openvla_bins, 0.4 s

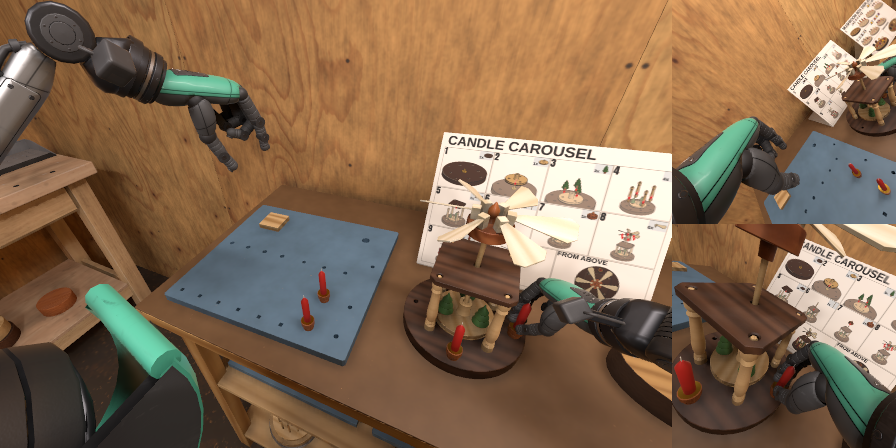R 309 164 515, -23 65 72, 15 -71 69, 4, tips 16 37 124, 24 55 125, 6 57 125, -10 43 56, -22 42 51. L -134 -108 460, 25 68 69, -75 59 -31, 26, tips 15 -20 127, 15 -77 128, 6 -44 88, -10 -40 66, -22 -39 59. Base. Head 36 32. Camera 509, -5 -81 -58

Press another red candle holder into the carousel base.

128 128 128 128 128 128 0 128 128 128 128 128 128 128 128 128 128 128 128 128 128 128 128 128 128 128 128 128 255 128 141 125 134 116 125 129 93 142 128 128 128 128 128 128 128 128 128 128 128
